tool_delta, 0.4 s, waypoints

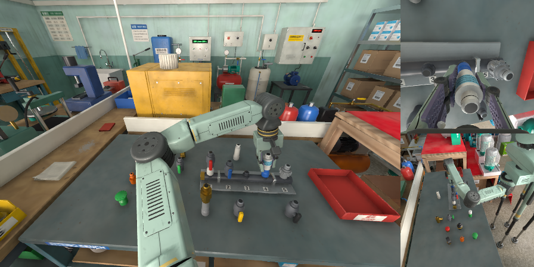R 261 405 414, 23 97 0, 97 -23 -5, 32. Base. Camera 515, 0 54 84, 100 0 0

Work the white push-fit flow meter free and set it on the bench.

R498510497494500501487 B500500500
